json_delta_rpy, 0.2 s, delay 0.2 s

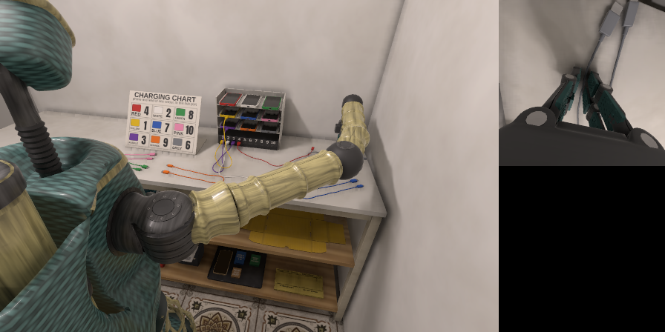R 852 -740 778, 0 0 -100, -100 5 0, 16. Base. Camera -329 -454 1392, 84 11 -54, 15 -99 3

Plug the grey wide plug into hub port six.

{"arm": {"position": {"x": -0.4, "y": 0.0, "z": -0.3}, "grip": 0.00}}
